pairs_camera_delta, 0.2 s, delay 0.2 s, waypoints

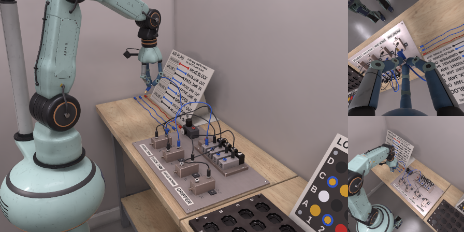R -91 -135 1376, 2 89 45, 56 -39 74, 8, tips 0 -16 147, 9 5 147, -9 4 147. Camera 755, -2 -90 -44

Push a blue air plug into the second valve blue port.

position x=+20 y=-6 z=-30 rotation rx=-0.1 ry=-0.2 rz=-0.3 grip=-2 thumb thumb_x=+0 thumb_y=+0 thumb_z=+0 index index_x=-1 index_y=+0 index_z=-1 middle middle_x=+3 middle_y=-1 middle_z=-1
